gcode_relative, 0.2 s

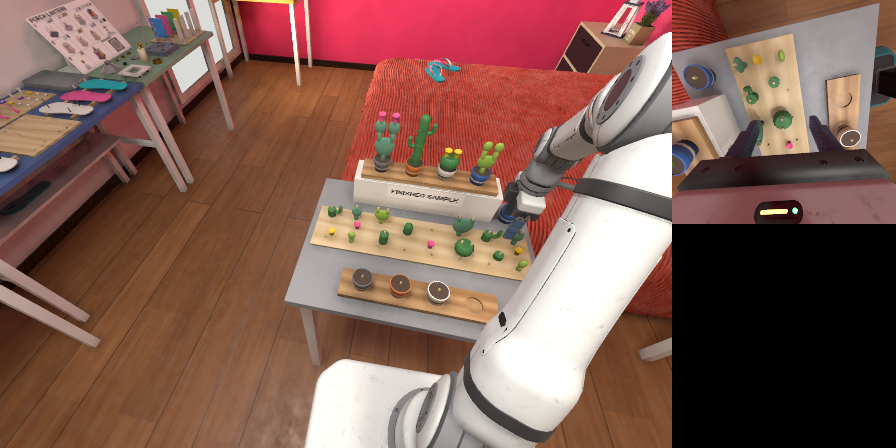R 543 -190 180, 0 0 -100, -99 16 0, 72. Base. Camera -1 162 752, 63 10 -77, 16 -99 0

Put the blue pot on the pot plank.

G91 G1 X6.9 Y-13.0 Z1.4 A0.1 B0.1 C4.1 S71.8
